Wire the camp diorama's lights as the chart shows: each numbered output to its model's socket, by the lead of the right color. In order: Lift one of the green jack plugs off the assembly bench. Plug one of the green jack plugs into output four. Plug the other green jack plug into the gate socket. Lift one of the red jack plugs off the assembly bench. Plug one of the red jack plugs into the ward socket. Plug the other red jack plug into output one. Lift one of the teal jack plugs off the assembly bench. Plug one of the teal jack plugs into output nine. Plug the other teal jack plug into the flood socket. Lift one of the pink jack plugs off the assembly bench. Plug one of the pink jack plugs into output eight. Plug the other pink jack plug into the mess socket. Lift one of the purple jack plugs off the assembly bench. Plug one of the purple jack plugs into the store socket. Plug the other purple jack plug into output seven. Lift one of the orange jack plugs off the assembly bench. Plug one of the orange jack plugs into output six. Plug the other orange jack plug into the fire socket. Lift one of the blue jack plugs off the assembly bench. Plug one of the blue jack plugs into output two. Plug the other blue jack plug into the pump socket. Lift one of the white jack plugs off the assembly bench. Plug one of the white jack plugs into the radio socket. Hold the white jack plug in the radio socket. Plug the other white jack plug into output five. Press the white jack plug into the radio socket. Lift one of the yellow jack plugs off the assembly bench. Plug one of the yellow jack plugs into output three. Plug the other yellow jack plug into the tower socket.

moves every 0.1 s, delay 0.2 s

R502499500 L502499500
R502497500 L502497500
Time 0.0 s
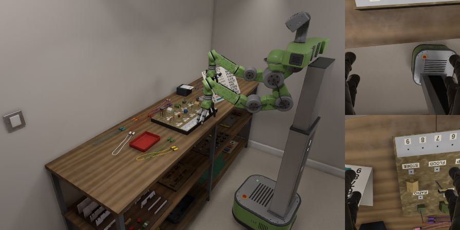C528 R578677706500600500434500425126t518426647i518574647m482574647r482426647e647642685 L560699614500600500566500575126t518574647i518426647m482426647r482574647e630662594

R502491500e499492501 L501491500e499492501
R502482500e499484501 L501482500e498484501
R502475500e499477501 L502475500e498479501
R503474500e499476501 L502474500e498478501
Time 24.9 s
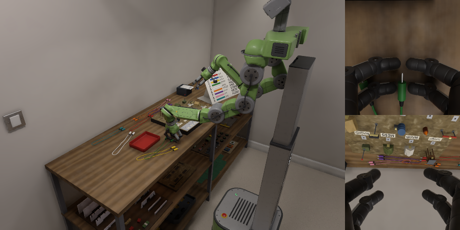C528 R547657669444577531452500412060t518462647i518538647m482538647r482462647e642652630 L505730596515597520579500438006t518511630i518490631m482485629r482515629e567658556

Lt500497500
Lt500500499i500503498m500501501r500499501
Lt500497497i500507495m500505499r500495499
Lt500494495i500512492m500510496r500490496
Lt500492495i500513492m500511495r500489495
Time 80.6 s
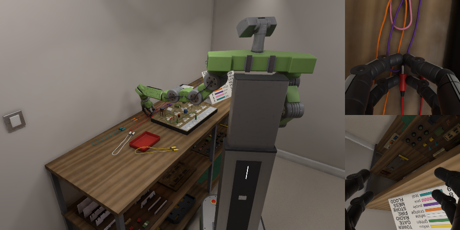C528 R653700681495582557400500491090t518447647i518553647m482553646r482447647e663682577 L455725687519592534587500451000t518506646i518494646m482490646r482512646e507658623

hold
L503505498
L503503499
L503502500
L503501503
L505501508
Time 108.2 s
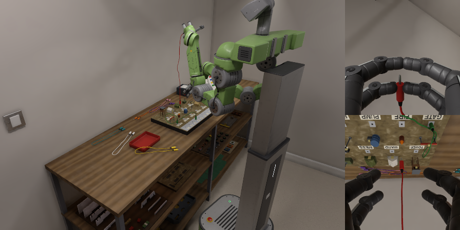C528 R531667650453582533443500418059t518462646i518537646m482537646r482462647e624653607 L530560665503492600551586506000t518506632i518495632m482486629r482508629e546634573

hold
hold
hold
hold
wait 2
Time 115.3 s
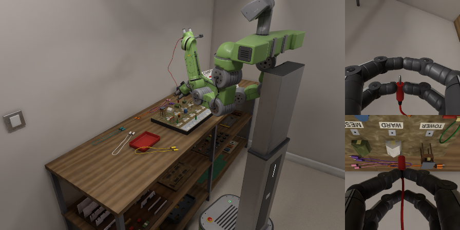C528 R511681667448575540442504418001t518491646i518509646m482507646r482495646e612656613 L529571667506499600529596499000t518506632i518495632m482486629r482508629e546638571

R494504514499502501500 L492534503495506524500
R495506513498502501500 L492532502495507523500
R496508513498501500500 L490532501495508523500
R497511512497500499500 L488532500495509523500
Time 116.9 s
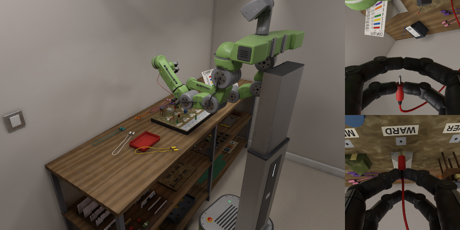C528 R506701681450578537439499421001t518491646i518509646m482507646r482495646e605656621 L502632665535549580412547509000t518506632i518495632m482486629r482508629e529644571

R501505500 L498548487496519513500
R501505500 L502546488496518511500
L503528492497512507500
L502509496
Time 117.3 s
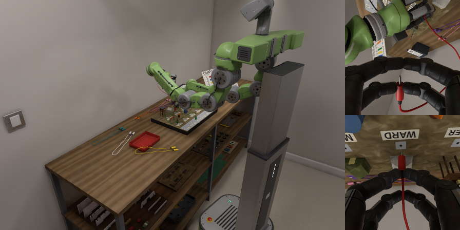C528 R505704681450578537439499421001t518491646i518509646m482507646r482495646e605657621 L499653660544561566410529533000t518506632i518495632m482486629r482508629e525644571

hold
hold
hold
hold
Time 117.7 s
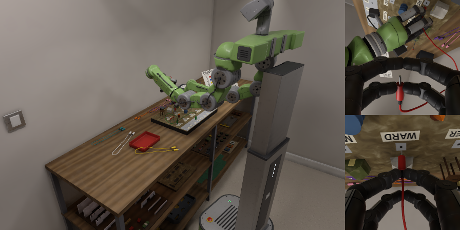C528 R505704681450578537439499421001t518491646i518509646m482507646r482495646e605657621 L500658658546564561412526539000t518506632i518495632m482486629r482508629e525645572

hold
hold
hold
hold
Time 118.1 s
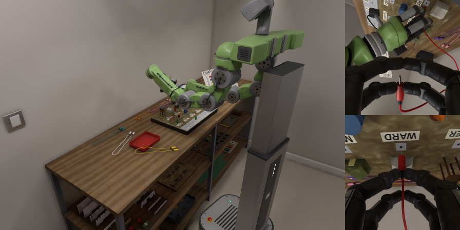C528 R505704681450578537439499421001t518491646i518509646m482507646r482495646e605657621 L499658658546564561411526538000t518506632i518495632m482486629r482508629e525645572

hold
R503502498501499501500
R504505497502499501500
R502506499
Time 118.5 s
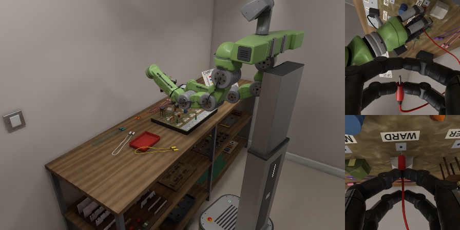C528 R505704681450578537439499420001t518491646i518509646m482507646r482495646e605657621 L500658658546564561411526538000t518506632i518495632m482486629r482508629e525645572

R499505502
R499504502
R501504500
R502503499
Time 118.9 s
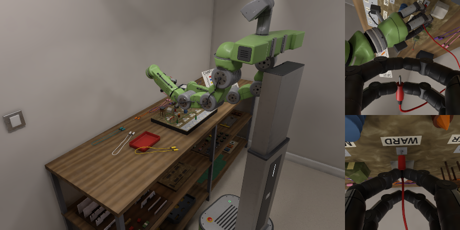C528 R506707681449577538440500420001t518491646i518509646m482507646r482495646e606658620 L500658658546564561411526538000t518506632i518495632m482486629r482508629e525645572

hold
hold
Rt500504499i500494498m500492497r500508497
hold
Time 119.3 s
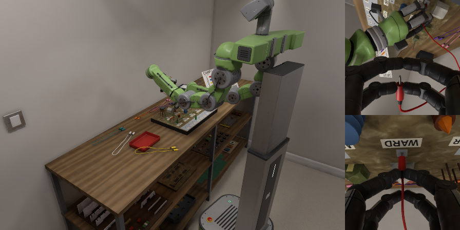C528 R506708681449577538440500420001t518491646i518508646m482507646r482495646e606659620 L500658658546564561411526538000t518506632i518495632m482486629r482508629e525645572

Rt500505498i500493497
R499502501m500491496
R498505502r500508496
R499507501
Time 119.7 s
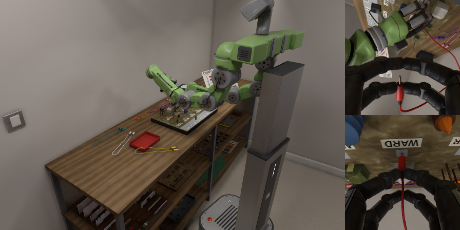C528 R506708681449577538440500420001t518492646i518508646m482507647r482495646e606659620 L500658658546564561411526538000t518506632i518495632m482486629r482508629e525645572

R501508500
R502511499
R502513500500500500500
R502512500
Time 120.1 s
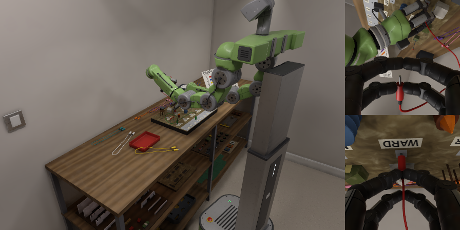C528 R505709681449577538440499420000t518492646i518508645m482507646r482495646e605659621 L500657658546564561411526538000t518506632i518495632m482486629r482508629e525645572

hold
hold
hold
R501507500
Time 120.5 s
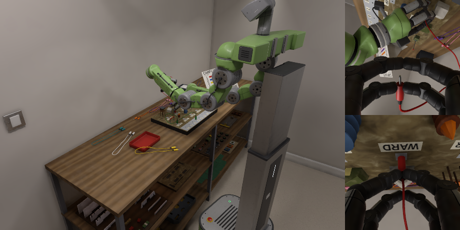C528 R505711681448577538440499420000t518492646i518508645m482507646r482495646e605659621 L500657658546564561411526538000t518506632i518495632m482486629r482508629e525645572

hold
hold
hold
R501505500i500494499m500492497r500507497
R501503500t500502500i500498500m500497499r500503499
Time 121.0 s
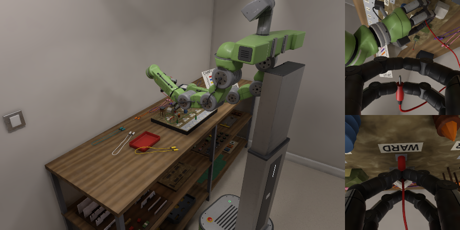C528 R505711681448577538440499420000t518492646i518508645m482507646r482495646e605659621 L500657658546564561411526538000t518506632i518495632m482486629r482508629e525645572

R502501499t500499500i500501500m500501500r500499500
R503498498t500499500m500501500r500499500
R506495496t500498500i500502500m500502500r500498500
R510491493t500497500i500502500m500502500r500498500 L502499499
R513488490t500494500i500506501m500507500r500492500
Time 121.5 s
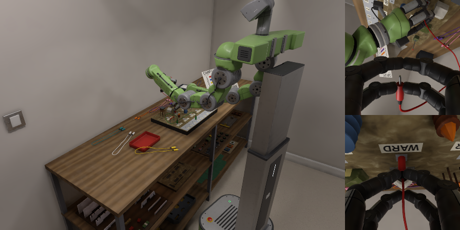C528 R505711681449577538440499420002t518491646i518509645m482508647r482494647e605659620 L499658658546564561411526538000t518506632i518495632m482486629r482508629e525645572

R515487489t500489500i500512501m500512500r500486500
R515485489t500485501i500517501m500517500r500482500
R513481491t501482501i500520501m500519500r500480500
R511471493t501481500i500521500m500519500r500480500
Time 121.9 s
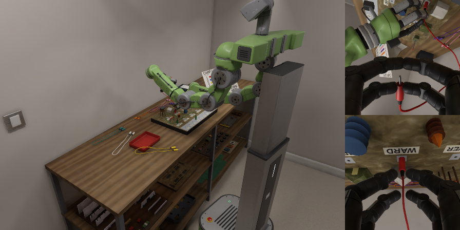C528 R510706677449577538440499420014t518484646i518514646m482514647r482487646e611661617 L500658658546564561411526538000t518506632i518495632m482486629r482508629e525645572

R510461496499500500500t500482500i500519500m500518500r500481500
R512458505495501502500t500489500i500512500
R515459515490503504500t500495500i500505500
R516460523485504507500i500501500
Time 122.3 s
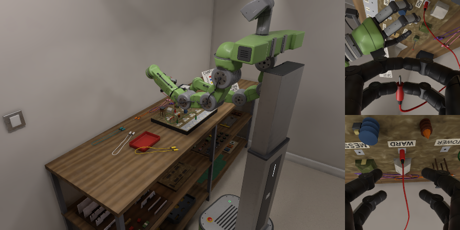C528 R515695674448577538440499420059t519462647i518538647m482536647r482464647e615659615 L500658658546564561411526538000t518506632i518495632m482486629r482508629e525645572

R516460526481505509500
R512455522481504508500
R507448515483504506500
R502445506485503503500
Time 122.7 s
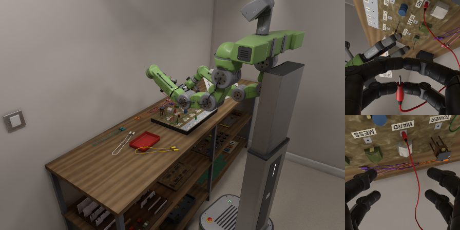C528 R521678682443578525437477426070t519457647i518543647m482542647r482457647e615653621 L500658658546564561411526538000t518506632i518495632m482486629r482508629e525645572

R498446497487502501500
R492447488487501498500
R487451480487500495500
R481462471486498492500
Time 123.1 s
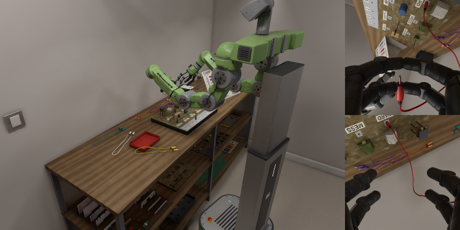C528 R522655685439578510435458436070t519457647i518543647m482542647r482457647e610640630 L500658659546564561411526538000t518506632i518495632m482486629r482508629e525645572

R476475464484495491500
R475493459482493491500
R477506460482493493500
R486507474488495496500
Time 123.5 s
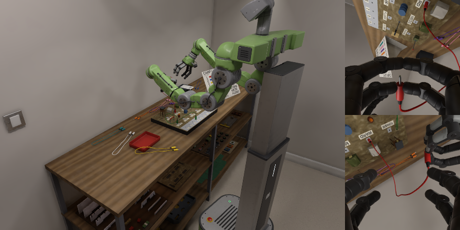C528 R514639673447585491432452444070t519457647i518543647m482542647r482457647e600622635 L500658658546564561411526538000t518506632i518495632m482486629r482508629e525645572

R497502491495498499500
R502500499
hold
hold
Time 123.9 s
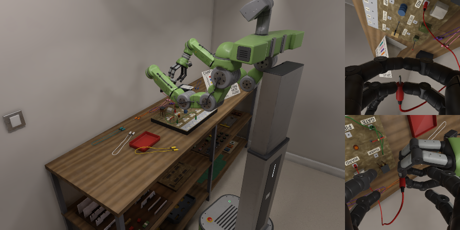C528 R507641661455585473432448448070t519457647i518543647m482542647r482457647e594616636 L499658658546564561411526538000t518506632i518495632m482486629r482508629e525645572

hold
hold
hold
R502499499
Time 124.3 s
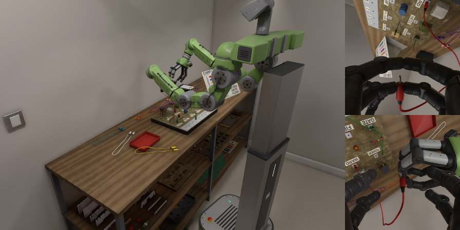C528 R508641662455585472432447449070t519457647i518543647m482542647r482457647e594616636 L500658658546564561411526538000t518506632i518495632m482486629r482508629e525645572

hold
R500500501501501501500t500506500i500494500m500495500r500506500
R496502503503501502500t500511500i500489500m500489500r500511500
R493503505504501502500t500512500i500488500m500488500r500512500
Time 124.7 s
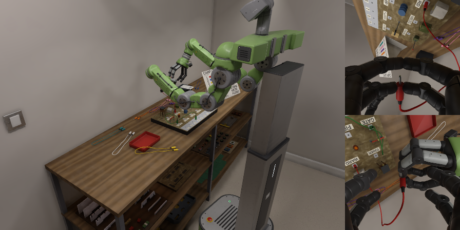C528 R508641662455585472432447448070t519457647i518543647m482542647r482457647e594616636 L500658658546564561411526538000t518506632i518495632m482486629r482508629e525645572

R491504507t500512500i500488500m500488500r500512500
R490505508501501501500t500512500i500488500m500487500r500512500
R490506508t500502499i500497499m500496499r500503499
R490505507t500506498i500491498m500491498r500509498
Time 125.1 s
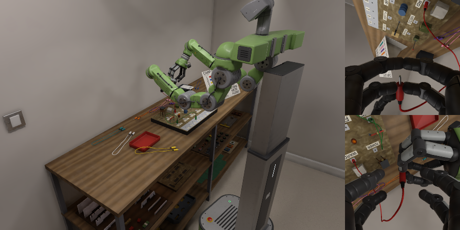C528 R504643664453585476433448447046t519469647i518531647m482531647r482469647e592617636 L500658658546564561411526538000t518506632i518495632m482486629r482508629e525645572

R492504506t500504500i500496500m500496500r500504500
R495502504t500502500i500497500m500497500r500503500
Rt500504500i500494499m500493499r500506499
Rt500499500i500500501m500499500r500500501
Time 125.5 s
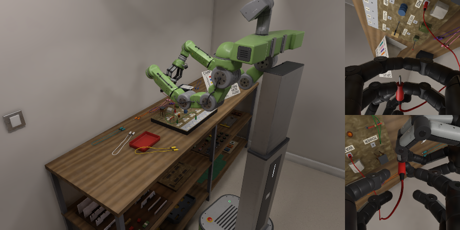C528 R500646668452585477433448448029t519477646i518522646m482522646r482478646e589616639 L500658658546564561411526538000t518506632i518495632m482486629r482508629e525645572

Rt500504499i500495499m500495499r500504499
Rt500500501i500502501m500503501r500498501
hold
R501500500
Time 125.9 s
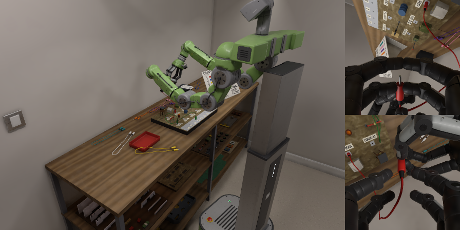C528 R499646668452585477433448448025t519479646i518520646m482518646r482480646e589616639 L500658658546564561411526538000t518506632i518495632m482486629r482508629e525645572

hold
R500500501
hold
hold
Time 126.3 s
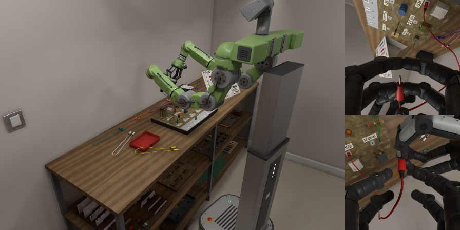C528 R499646668452585477433448448025t519479647i518521647m482521647r482479646e588616639 L500658658546564561411526538000t518506632i518495632m482486629r482508629e525645572

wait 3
R502499499
hold
R502499499
hold
hold
Rt500506500i500495500m500495500r500504500
hold
Rt500506500i500495500m500495500r500505500
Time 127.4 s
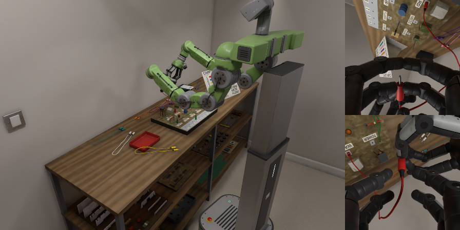C528 R499646669452585477433448448025t519479647i518521647m482521647r482479646e588616639 L500658658546564561411526538000t518506632i518495632m482486629r482508629e525645572

Rt500506500i500495500m500495500r500505500
Rt500506500i500495500m500495500r500505500
Rt500506500i500495500m500495500r500505500
Rt500506500i500495500m500495500r500505500
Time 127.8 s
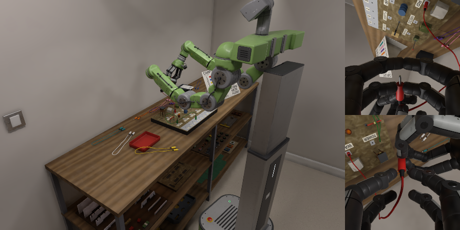C528 R499646669452585477433448448013t519486647i518516647m482516647r482484646e588616639 L500658658546564561411526538000t518506632i518495632m482486629r482508629e525645572

Rt500500499i500495500m500495500r500505500
Ri500499500m500495500r500505500
Rt500499499m500494500r500505500
Rr500505500
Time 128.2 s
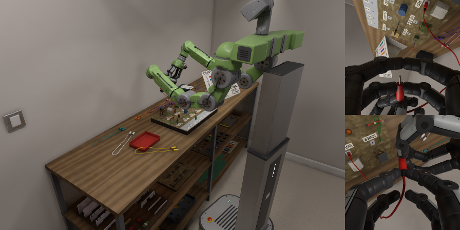C528 R499646669452585477433448448004t519491648i518511647m482510647r482489647e588616639 L499658658546564561411526538000t518506632i518495632m482486629r482508629e525645572

Rt500503499i500494498m500496498r500503498
Rt500507497i500489496m500492495r500508496
Rm500491495r500508495
Rt500507497m500492496
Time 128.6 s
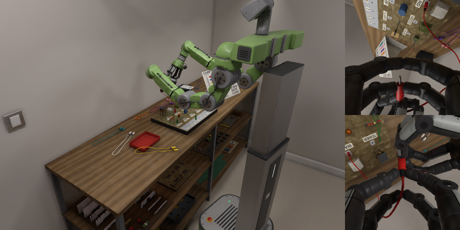C528 R499646669452585477433448448005t519490647i518511647m482506647r482493647e588616639 L500658658546564561411526538000t518506632i518495632m482486629r482508629e525645572

Ri500490496m500492496r500508496
hold
hold
Lt500493495i500512492m500507497r500494496
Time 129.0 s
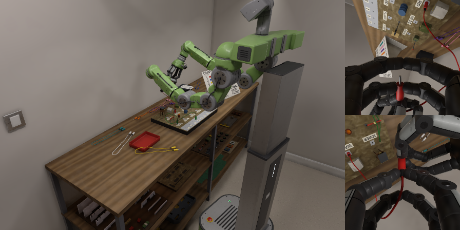C528 R499646669452585477433448448002t519491646i518509646m482505646r482494646e588616639 L500658658546564561411526538000t518506632i518495632m482486629r482508629e525645572

Lt500507501i500495501m500496504r500507504
Lt500524506i500475506m500482508r500523508
L501499499t500530507i500467507m500476509r500529509
Lt500524505m500479506r500524506
Lt500512501m500489502
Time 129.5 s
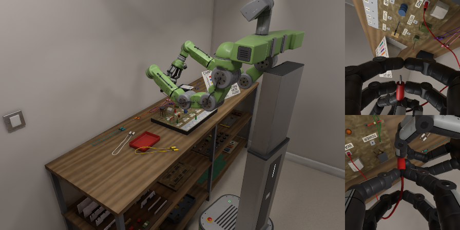C528 R499646669452585477433448448002t519490646i518509646m482505646r482494646e588616639 L500658658546564561411526538007t518513634i518490634m482482633r482514633e525645572

Li500494500
Lm500499500
L500497497
L498494494
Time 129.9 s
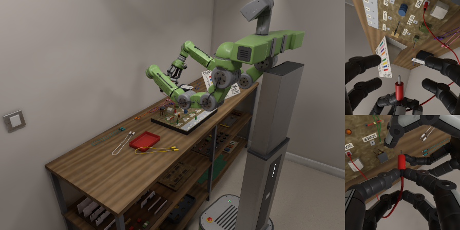C528 R499646669452585477433448448002t519490646i518509646m482505646r482494646e588616639 L499658658546564561411526538058t518537638i518463639m482462638r482537639e525645572

L496492491
L495491490
L492488487
L487482481
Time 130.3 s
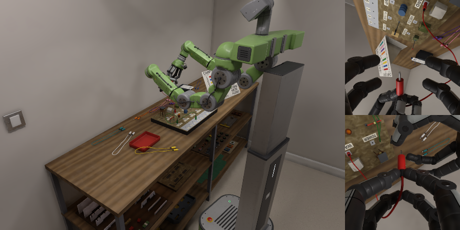C528 R499646669452585477433448448002t519490646i518509646m482505646r482494646e588616639 L498656656545564561411526538059t518537638i518462639m482462638r482538639e524644571

R505508497504500503500 L484486476499497501500
R510524493510501508500 L485498476498491503500
R518533487514501510500t500507497i500489495m500491496r500509496e530559472 L489509478497486505500e503506492
R528532481517501507500t500508497i500488495m500490496r500510496 L495516481495482506500
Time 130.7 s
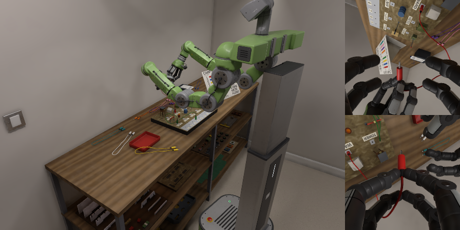C528 R499647669451584479434448446002t519490646i518509646m482505646r482494646e590619638 L492650649544565562410526536059t518537638i518462639m482462638r482538639e522641568

R535529478518501502500t500509496i500487494m500489494r500511495 L501520483493479506500
R538526477518501496500m500488494 L503519484491479506500
R537525476517501491500 L503518485490479505500
R534525474517501488500 L502517484491478505500
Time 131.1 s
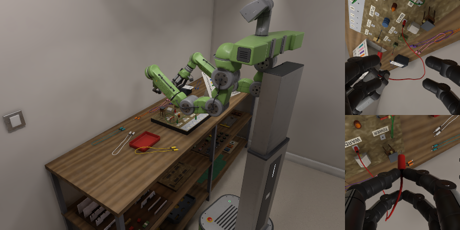C528 R509661662442582500437456436001t519491646i518508646m482505646r482494646e605641624 L488657641522572566403520510059t518537638i518462639m482462638r482538639e530649560

R529526471517502487500 L502517482493477505500
R522528466516501487500 L502518478494477506500
R512529461514499490500 L502519473495477506500
R503529459510497495500t500508497i500489495m500491496r500509496 L501522466496478507500
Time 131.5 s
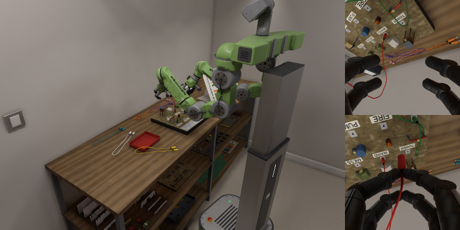C528 R524672652455586523432483429001t519491646i518508646m482505646r482494646e617650611 L488665633496581559404512476059t518537638i518462639m482462638r482538639e541657556

R496530459507494500500t500505498i500493497m500495498r500505498 L501520467497482507500
R492532462505492503500t500504499i500494498m500496499r500504499 L501511481499490505500
R492535468503492504500m500495498r500505498
R495537481t500506498i500492497m500493497r500507497
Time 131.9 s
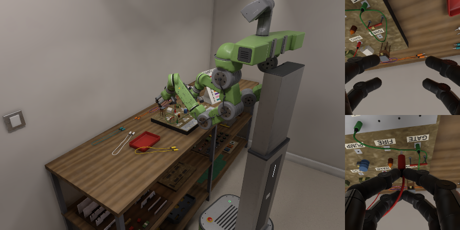C528 R526684635460585535434500425001t519491646i518508646m482505646r482494646e624656603 L488674620471582549415502447059t518537638i518462639m482462638r482538639e554665546

R498536492t500507497i500490496m500491496r500509496
R500527498t500508497i500488495m500490496r500510496
R501517499t500507497i500490495m500492496r500508496
R502507498t500504498i500493497m500495498r500505498
